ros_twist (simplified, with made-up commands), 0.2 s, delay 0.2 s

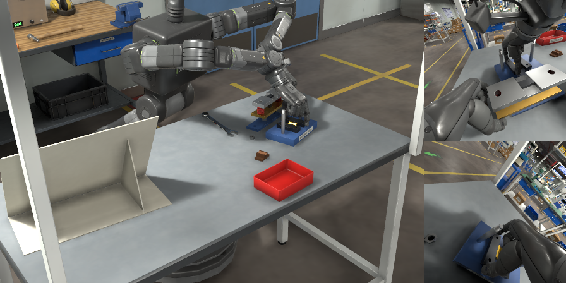R 563 24 42, 0 -1 -100, 100 1 0, 50, tips 16 3 125, 16 92 127, 7 44 63, -10 43 56, -22 42 51. L 439 130 39, 0 -42 -91, -100 0 0, 32, tips 16 -14 124, 14 -76 125, 6 -45 63, -10 -44 56, -22 -42 51. Base. Camera 1408 -1533 909, -54 69 -47, 80 60 -4

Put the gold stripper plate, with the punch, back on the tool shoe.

right_twist: {linear: {x: 0.001, y: -0.001, z: 0.004}, angular: {x: 0.00, y: 0.00, z: 0.00}}
right_gripper: {position: 0.051}
right_thumb: {thumb_x: -0.005, thumb_y: -0.075, thumb_z: 0.000}
right_index: {index_x: 0.000, index_y: 0.071, index_z: -0.005}
right_middle: {middle_x: 0.000, middle_y: 0.000, middle_z: 0.000}
right_ring: {ring_x: 0.000, ring_y: 0.000, ring_z: 0.000}
right_little: {little_x: 0.000, little_y: 0.000, little_z: 0.000}
left_twist: {linear: {x: 0.000, y: 0.000, z: 0.000}, angular: {x: 0.00, y: 0.00, z: 0.00}}
left_gripper: {position: 0.017}
left_thumb: {thumb_x: 0.000, thumb_y: 0.000, thumb_z: 0.000}
left_index: {index_x: 0.000, index_y: 0.000, index_z: 0.000}
left_middle: {middle_x: 0.000, middle_y: 0.000, middle_z: 0.000}
left_ring: {ring_x: 0.000, ring_y: 0.000, ring_z: 0.000}
left_little: {little_x: 0.000, little_y: 0.000, little_z: 0.000}
cmd_vel: {linear: {x: 0.000, y: 0.000}, angular: {z: 0.00}}
